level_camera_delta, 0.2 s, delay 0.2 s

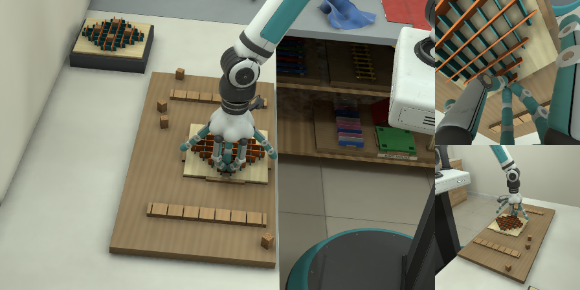R 97 1004 1188, -2 100 -4, -5 -4 -100, 9, tips 0 -12 146, 105 -34 136, 9 10 147, -8 10 147, -101 -33 139. Camera 1068, 5 63 78, 100 -7 0

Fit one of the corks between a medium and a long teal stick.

R500496500500500500503t500496500i507498494m500503499r499503499l492498494
